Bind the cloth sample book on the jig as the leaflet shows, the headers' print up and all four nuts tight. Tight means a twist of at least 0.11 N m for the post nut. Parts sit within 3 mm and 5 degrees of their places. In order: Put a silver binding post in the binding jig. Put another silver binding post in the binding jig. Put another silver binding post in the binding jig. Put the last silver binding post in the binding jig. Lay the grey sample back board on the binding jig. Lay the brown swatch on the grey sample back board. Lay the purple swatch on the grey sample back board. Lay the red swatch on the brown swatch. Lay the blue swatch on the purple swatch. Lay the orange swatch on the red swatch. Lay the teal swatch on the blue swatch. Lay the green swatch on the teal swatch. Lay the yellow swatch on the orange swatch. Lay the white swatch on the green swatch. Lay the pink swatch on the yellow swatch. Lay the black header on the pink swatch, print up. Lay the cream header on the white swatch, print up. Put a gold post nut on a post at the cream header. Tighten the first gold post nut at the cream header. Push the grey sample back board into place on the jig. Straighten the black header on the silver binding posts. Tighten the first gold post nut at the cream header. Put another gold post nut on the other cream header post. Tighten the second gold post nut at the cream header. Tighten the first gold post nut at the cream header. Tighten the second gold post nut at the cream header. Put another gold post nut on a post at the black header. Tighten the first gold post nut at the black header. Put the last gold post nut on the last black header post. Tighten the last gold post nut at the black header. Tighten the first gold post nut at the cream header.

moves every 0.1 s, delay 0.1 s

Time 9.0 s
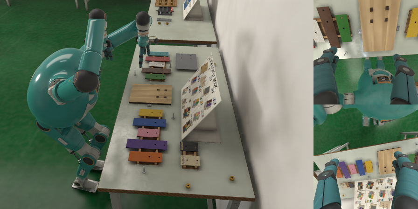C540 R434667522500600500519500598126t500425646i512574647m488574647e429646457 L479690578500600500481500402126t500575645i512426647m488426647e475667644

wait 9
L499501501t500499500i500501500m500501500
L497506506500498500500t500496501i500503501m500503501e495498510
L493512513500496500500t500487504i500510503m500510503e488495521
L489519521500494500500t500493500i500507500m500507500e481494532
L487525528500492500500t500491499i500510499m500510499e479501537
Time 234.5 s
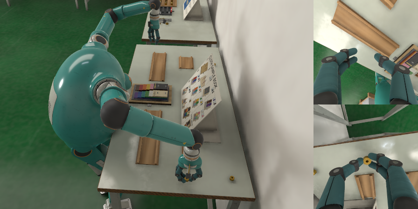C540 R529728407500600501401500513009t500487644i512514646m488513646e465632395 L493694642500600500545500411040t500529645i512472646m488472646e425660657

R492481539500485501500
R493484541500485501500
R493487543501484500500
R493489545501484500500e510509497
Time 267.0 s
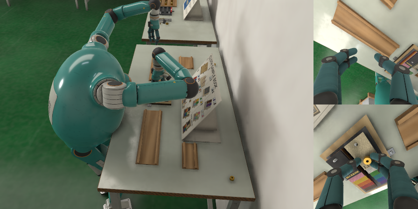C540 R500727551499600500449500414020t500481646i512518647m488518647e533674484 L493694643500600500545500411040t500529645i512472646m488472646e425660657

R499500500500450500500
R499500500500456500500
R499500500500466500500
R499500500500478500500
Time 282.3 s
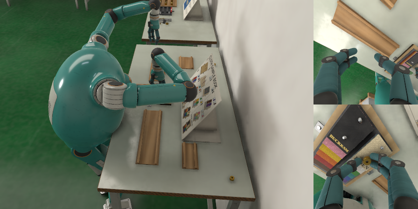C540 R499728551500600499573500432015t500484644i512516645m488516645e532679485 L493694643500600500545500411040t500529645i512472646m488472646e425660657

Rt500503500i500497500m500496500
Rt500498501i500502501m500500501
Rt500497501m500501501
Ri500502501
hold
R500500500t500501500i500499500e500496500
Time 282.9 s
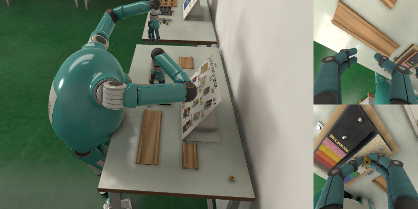C540 R499727551500600499573500432014t500484644i512515646m488515646e532679485 L493694642500600500545500411040t500529645i512472646m488472646e425660657

R500499500t500501500i500500499
Rt500499500i500502500m500502500
Rt500497500i500503500m500503500
hold
Rt500498500i500502500
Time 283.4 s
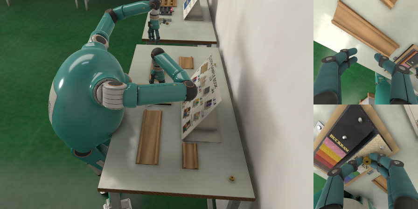C540 R499727551500600499573500432017t500483644i512517646m488517646e532678485 L493694643500600500545500411040t500529645i512472646m488472646e425660657

Rt500498501i500502501m500502500
Rt500498501
R500501500t500498501i500502501
Rt500498500
Ri500501500
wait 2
Ri500502500
R500501500500494500500
R500501500500484500500
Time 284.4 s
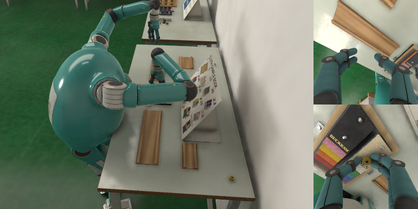C540 R499727551500600499573500432023t500479645i512519646m488519646e532678485 L493694643500600500545500411040t500529645i512472646m488472646e425660657

R499501500500472500500t500500501
R499501499500459500500
R499501499500451500500i500500501
R500501498500449500500
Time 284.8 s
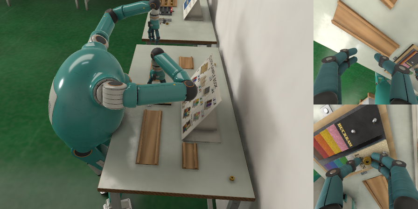C540 R498727551500600500594500467023t500480645i512521646m488519646e532678485 L493694643500600500545500411040t500529645i512472646m488472646e425660657

R500501498499449500500t500498500i500499500
R500501498499449500500
R500502499500449500500
R500501499500449500500i500499500
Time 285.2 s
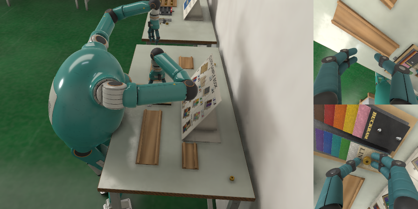C540 R498727550501600499591500542024t500479645i512521647m488519646e532677485 L493694642500600500545500411040t500529645i512472646m488472646e425660657

R501501499500449500500e501495498
R501501499500449500500
R501501499500450500500
R501501499500450500500
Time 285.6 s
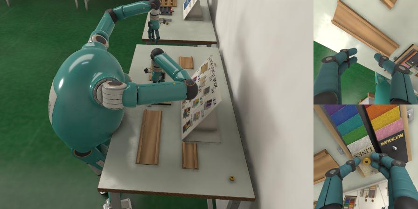C540 R499727550501600500536500593024t500479645i512520646m488519646e532676484 L493694643500600500545500411040t500529645i512472646m488472646e425660657

R502501499500449500500t500500501
R502501499500449500500
R502501500500450500500
R502501501500450500500
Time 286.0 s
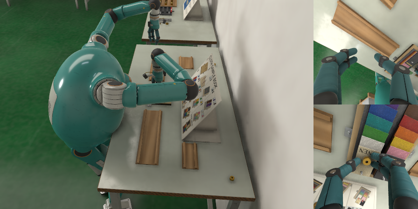C540 R499727550500600501461499592023t500479646i512520647m488519646e533675483 L493694643500600500545500411040t500529645i512472646m488472646e425660657

R502501501500450500500
R501501501500450500500
R501501502500449500500t500498500e500496500
R501501502500449500500
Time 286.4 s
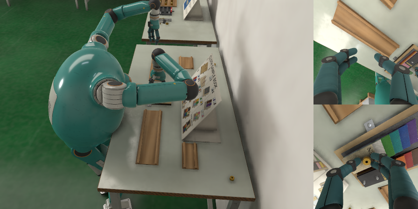C540 R499727550500600500408500539023t500480646i512520647m488519646e533675483 L493694642500600500545500411040t500529645i512472646m488472646e425660657

R501501502500450500500
R500501502501450500500
R500501502501449500500
R500501501500449500500
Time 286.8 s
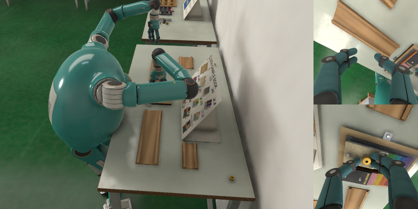C540 R500727551500600501407500464024t500479645i512520647m488519646e533674483 L493694643500600500545500411040t500529645i512472646m488472646e425660657

R500501501499450500500
R499501502500450500500
R498501502500449501500
R498501501500449501500
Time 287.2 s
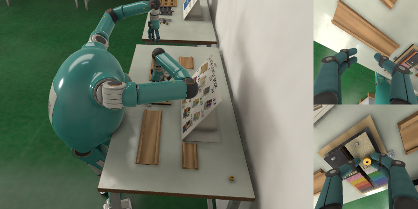C540 R500727551500600500457500410023t500479645i512520647m488519646e532674484 L493694643500600500545500411040t500529645i512472646m488472646e425660657

R498501500500455500500
R498501500500465500500t500499501e500496502
R499501500500478500500
R499501500500491500500
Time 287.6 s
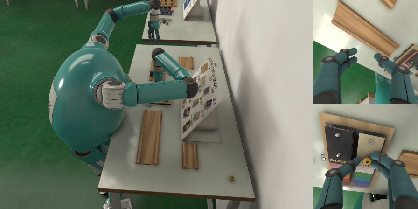C540 R499727551499600500522500402024t500479645i512520647m488519646e532673485 L493694643500600500545500411040t500529645i512472646m488472646e425660657

hold
R499501499499500500500
Rt500505500i500495500m500496500
hold
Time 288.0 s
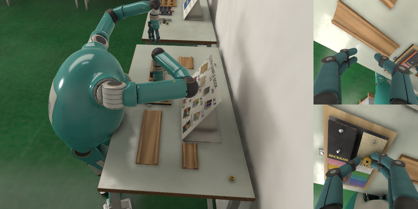C540 R499727551499600500530500405024t500479646i512520647m488519646e533673485 L493694643500600500545500411040t500529645i512472646m488472646e425660657

R500502500500506500500t500506499i500495500m500496500
R501502500500516500500t500506499i500496500m500496500
R502501499499529500500t500502499i500499500m500499500
R501501499499542500500t500505498i500497499m500497499
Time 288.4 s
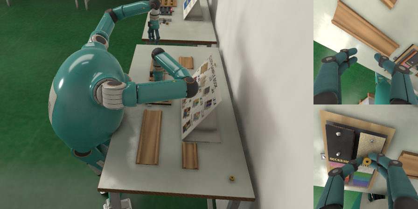C540 R499727551499600500514500401013t500485645i512514646m488516647e533673484 L493694642500600500545500411040t500529645i512472646m488472646e425660657

R501501500500549500500t500508497i500495498m500494498
R501501500500551500500t500509496i500494497m500493497
R500501499500551500500t500509497i500494498m500492497
R500501499500551500500i500496499m500490497
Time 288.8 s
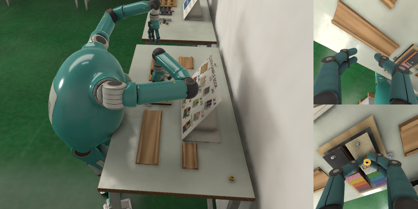C540 R500727551499600500445499417009t500487644i512511645m488516646e533674484 L493694642500600500545500411040t500529645i512472646m488472646e425660657

R499500499500551500500e501499498
R499500500500551500500e500498499
R499500500500551500500e500500499
R499500500500551500500i500497499m500493498
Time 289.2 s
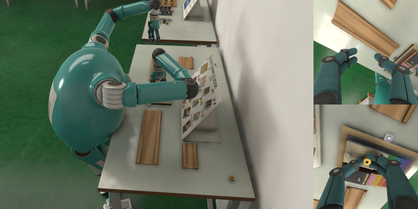C540 R500727550499600500402499478008t500487645i512510646m488514646e533674483 L493693643500600500545500411040t500529645i512472646m488472646e425660657

R499500500500551500500t500509496m500492497
R499500500500551500500t500508497i500497499m500494498
R499500500500551500500t500509497i500497499m500492498
R499500500500551500500
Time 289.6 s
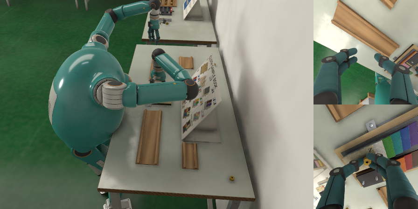C540 R500728550500600500415500553007t500488644i512509645m488514646e533675483 L493694642500600500545500411040t500529645i512472646m488472646e425660657

R499501501500550499500
R500501501500551499500
R500501502500551500500t500508497i500502501e500499501
R500501502500551500500t500507497i500503501m500492497
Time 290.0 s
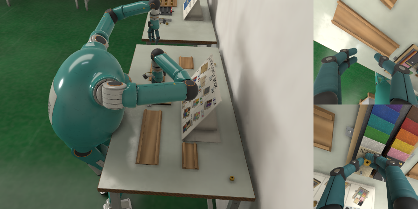C540 R499727550501600500475500597005t500488645i512506644m488515647e533676483 L493694642500600500545500411040t500529645i512472646m488472646e425660657

R501501501500551500500t500506498i500501500m500493498
R500500501500551500500t500503499m500498499
R499500501500551500500t500502499
R500500501500551500500i500501501
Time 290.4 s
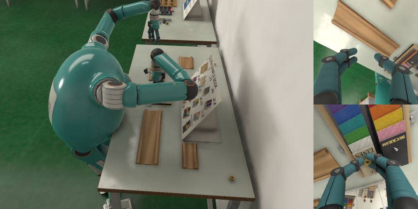C540 R498727550500600500550500587004t500489645i512507644m488513646e532676484 L493694643500600500545500411040t500529645i512472646m488472646e425660657

R501500501500551499500t500501500i500503502
R502500501500551499500t500503499i500505502m500496499
R502501500500551500500i500503501m500495499
R501501501500551500500e500500501
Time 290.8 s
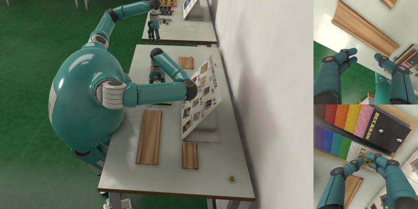C540 R498727551501600500596500528005t500488645i512509646m488513646e532677485 L493694643500600500545500411040t500529645i512472646m488472646e425660657

R501501501500550500500t500501500m500499500e500499501
R501500502500550500500i500501500
R501501501500545500500t500500501
R501501500500534500500m500499500
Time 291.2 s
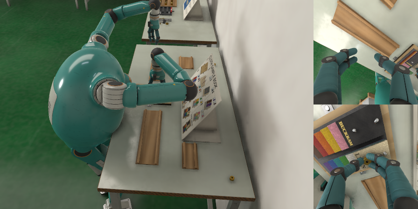C540 R498727551500600499589500454005t500488645i512509645m488513646e532678485 L493694643500600500545500411040t500529645i512472646m488472646e425660657

R500501500500522500500i500502501m500499500
hold
R500502500500502500500m500499500
Rt500500499
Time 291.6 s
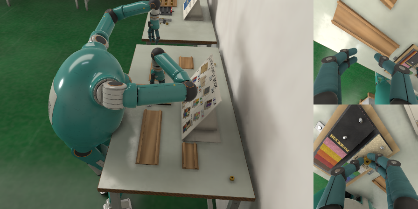C540 R499727551500600500573500432007t500488646i512511646m488513647e532679485 L493694642500600500545500411040t500529645i512472646m488472646e425660657

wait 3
Rt500502500i500498500
Rt500503499i500497499m500498499
Rt500502500i500499500m500499500
Rt500499500i500501500m500499500
Rt500498500i500502500m500502500
Rt500496500i500504500m500503500
Rt500495500i500505500m500505500
Rt500493500i500508500m500507500
Rt500493501i500508501m500507501
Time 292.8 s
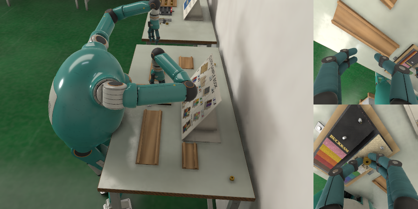C540 R499727551500600500573500432013t500484645i512514646m488515646e532679485 L493694643500600500545500411040t500529645i512472646m488472646e425660657

Rt500493501i500507501m500506501
Rt500494501i500506501m500505501
hold
R500501499
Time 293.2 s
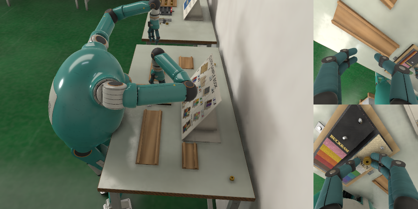C540 R499727551500600500573500432026t500478645i512520646m488520646e532679485 L493694643500600500545500411040t500529645i512472646m488472646e425660657

R500500499t500501500i500499500m500499500
Rt500507498i500495499m500495499
Rt500511497i500492498m500492498
Rt500510497i500492498m500492498
Rt500497502i500502501m500502501
Rt500493503m500505502
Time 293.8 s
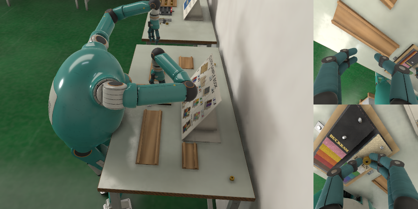C540 R499727551500600500573500432012t500485643i512515645m488515645e532679485 L493694643500600500545500411040t500529645i512472646m488472646e425660657

Rt500498501i500502501m500501501
Rt500506498i500496499m500495499
R500500500t500511496i500492497m500492497
Ri500492498m500492498
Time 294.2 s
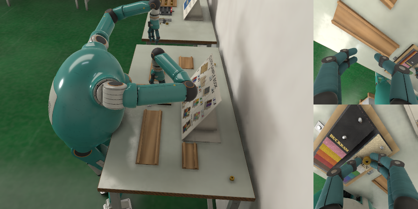C540 R499727551500600500573500432017t500483645i512517646m488517646e532679485 L493694643500600500545500411040t500529645i512472646m488472646e425660657

Rt500505498i500495499m500495498
hold
Rt500505498m500495498
hold
Rm500495499
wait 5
R500499500
R500498500t500506498i500496499m500494498
R500497500t500507498i500495499
hold
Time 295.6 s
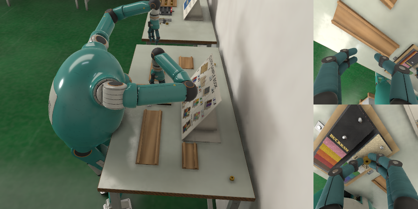C540 R499727551500600499573500432010t500486644i512513646m488514646e532679485 L493694643500600500545500411040t500529645i512472646m488472646e425660657

R500498500i500495498
Rt500508497i500494498m500493498
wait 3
Rt500505499i500497499m500496499
Rt500501500i500501500m500501500
Rt500499500i500502500m500502500
Rt500497500i500503500m500503500
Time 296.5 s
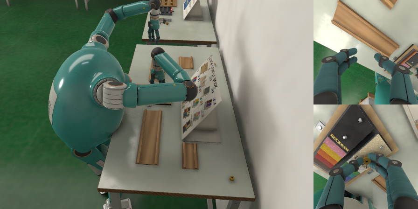C540 R499727551500600499573500432010t500486645i512513646m488514647e532678485 L493694643500600500545500411040t500529645i512472646m488472646e425660657

Rt500496500i500503500m500503500
hold
Ri500503500m500502500
Rt500498500m500502500
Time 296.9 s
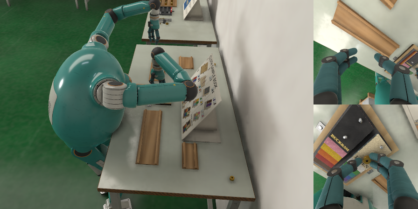C540 R499726551500600500573500432019t500482645i512517646m488518647e532678485 L493694643500600500545500411040t500529645i512472646m488472646e425660657

Ri500502500
Rt500498500
hold
R500501500i500501500
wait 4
R499500500500489500500
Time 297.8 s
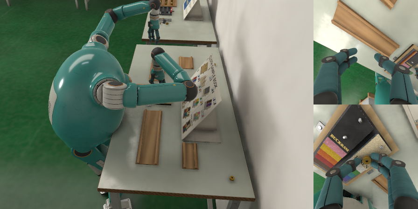C540 R499727551500600500573500432022t500480645i512519646m488519647e532678485 L493694643500600500545500411040t500529645i512472646m488472646e425660657

R499500500500476500500
R499500500500464500500
R499500499500454500500
R499500499500449500500
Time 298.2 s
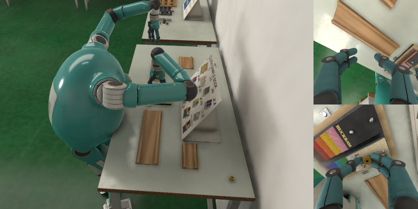C540 R498727551500600499591500460022t500480645i512519646m488519647e532678485 L493694643500600500545500411040t500529645i512472646m488472646e425660657

R500500499500449500500
R500500499500449500500e501494498
R500500499500448500500
R501500499500449500500
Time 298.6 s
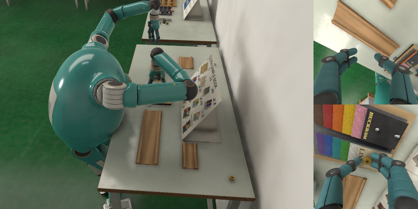C540 R498727550500600499594500535022t500480645i512519646m488519647e532677485 L493694643500600500545500411040t500529645i512472646m488472646e425660657

R501500498500449500500
R501500499500449500500
R500500499500448500500
R501500500500448500500
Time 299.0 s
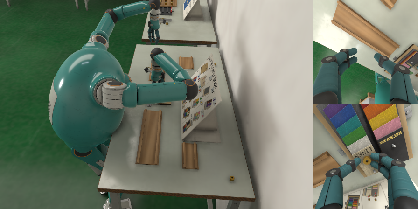C540 R499727550501600500541500591022t500480645i512519646m488519647e532676484 L493694643500600500545500411040t500529645i512472646m488472646e425660657

R501500500500448500500
R501501500500449500500
R501501500500449500500
R502500500500448500500
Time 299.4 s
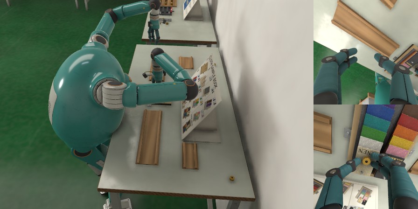C540 R499727550501600501465500594022t500480645i512519646m488519647e533676484 L493694643500600500545500411040t500529645i512472646m488472646e425660657

R502500500500448500500e501495498
R501500500500448500500
R501499501500449500500
R501499502500449500500
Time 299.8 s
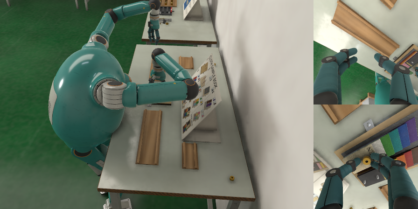C540 R500727550500600501409500541022t500480645i512519646m488519647e533675483 L493694643500600500545500411040t500529645i512472646m488472646e425660657

R500500502500448500500
R500500501500448500500
R500500501500449500500
R500500501500449500500
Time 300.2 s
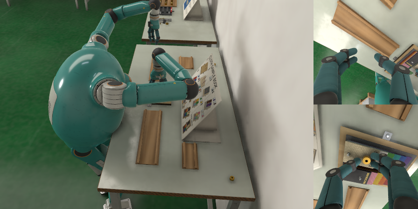C540 R500727551499600500407499464022t500480645i512519646m488519647e533675483 L493694643500600500545500411040t500529645i512472646m488472646e425660657

R499500501500448500500
R499501501500448500500
R499501501500450500500e500496502
R499501501500460500500
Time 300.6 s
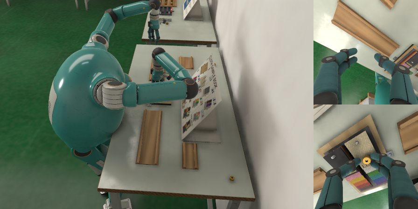C540 R499727551499600500459499409022t500480645i512519646m488519647e532675484 L493694643500600500545500411040t500529645i512472646m488472646e425660657

R499500501501471500500
R500500500501484500500
hold
hold
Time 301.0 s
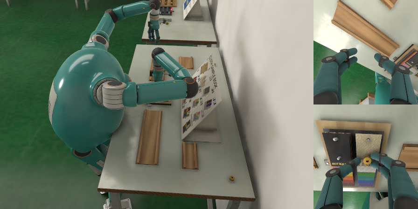C540 R499727551499600500504500400022t500480645i512519646m488519647e533674485 L493694643500600500545500411040t500529645i512472646m488472646e425660657

Rt500503500i500497500m500495500
Rt500504500i500496500
Rm500495500
Rt500504500i500496500m500494499
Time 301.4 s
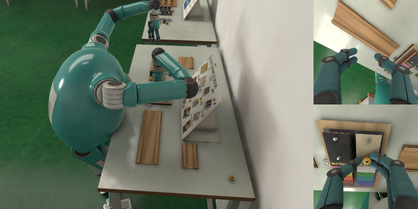C540 R499727551499600500504500400017t500482645i512517646m488516647e533674484 L493694643500600500545500411040t500529645i512472646m488472646e425660657

Rt500504500i500496500m500499499
Rt500504500i500496500
Rt500499500i500496500
Rt500502499i500499499m500496499
Rt500506497i500496498m500493498
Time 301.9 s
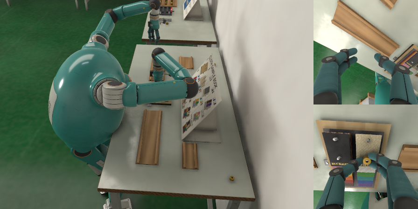C540 R499727551499600500504500400011t500486645i512513646m488514646e533674484 L493694642500600500545500411040t500529645i512472646m488472646e425660657

Rt500507497i500495498
hold
Rt500506498
hold
Rm500494498
R500500501500502500500
R500500501500511500500
R500500500500522500500
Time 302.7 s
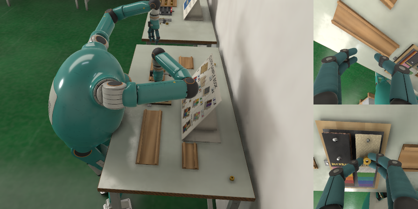C540 R499727551499600500500500400010t500487645i512513646m488514646e533674484 L493694642500600500545500411040t500529645i512472646m488472646e425660657

R501500500500535500500t500507498i500495498m500492498
R501501500500546500500t500508497i500494498m500491497
R500501499500551500500t500509496m500489496
R500500499500552500500t500508497i500495498m500491497
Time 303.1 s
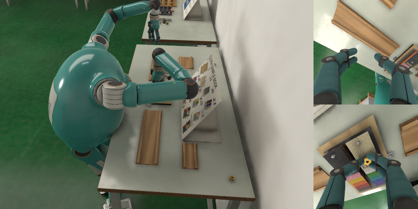C540 R500727551499600500445500416005t500489644i512509645m488513646e533674484 L493694642500600500545500411040t500529645i512472646m488472646e425660657

R500500499500552500500e500498499
R500500498500552500500m500494498
R500499498500552500500t500507497i500496499m500494498
R499499499500552501500
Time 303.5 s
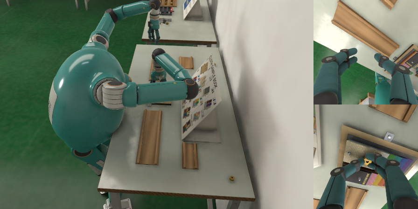C540 R500728551500600501402500480001t500490644i512507644m488510646e533675483 L493694643500600500545500411040t500529645i512472646m488472646e425660657

R499499499500551501500t500507497m500492497
R498499499500551500500
R498499500500552500500
R498499501500552500500t500505498m500494498
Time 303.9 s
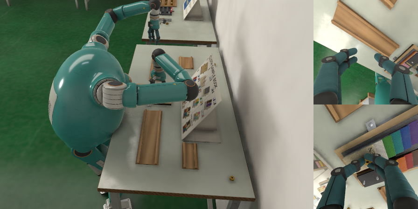C540 R500728550500600501416500554000t500491644i512504644m488510646e533676483 L493694642500600500545500411040t500529645i512472646m488472646e425660657

R499499501500552500500t500507497i500501500m500492497e500498502
R499500501500552500500i500501500
R499500502500552500500t500508497
R500500502501552500500i500504502
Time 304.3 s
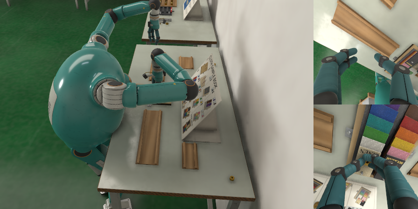C540 R499727550500600500479500598000t500491644i512500641m488512647e533676483 L493694642500600500545500411040t500529645i512472646m488472646e425660657

R500501502501552500500i500507504m500490496
R500502502500552500500t500509496i500509505m500488496
R501502502499552500500i500506503m500489496
R501502503500552500500
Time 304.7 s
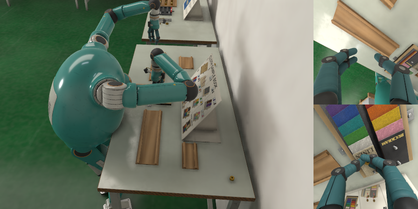C540 R498727550500600500554500584000t500491644i512496640m488513647e532677484 L493694642500600500545500411040t500529645i512472646m488472646e425660657

R501502503500552499500i500508505m500487496e499500502
R501502503500552499500i500510506m500486495
R502502504500552500500i500509506m500488496
R502502504500552500500i500509505
